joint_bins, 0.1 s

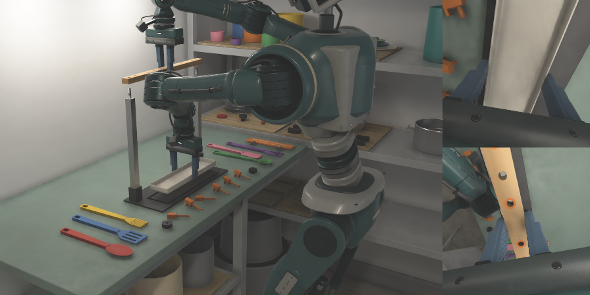R joints 108 1 -89 51 103 -103 -39, 537 6 388, -1 -1 -100, 100 3 -1, 23. L joints 83 8 -113 76 89 -65 -20, 475 5 56, 1 -1 -100, 100 2 1, 69. Torso joints 438. Base. Camera -462 1265 694, 50 -80 -33, -84 -54 0

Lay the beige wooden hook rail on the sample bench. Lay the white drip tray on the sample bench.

129 138 129 135 126 129 136 0 129 136 128 138 128 127 134 137 128 128 128 128
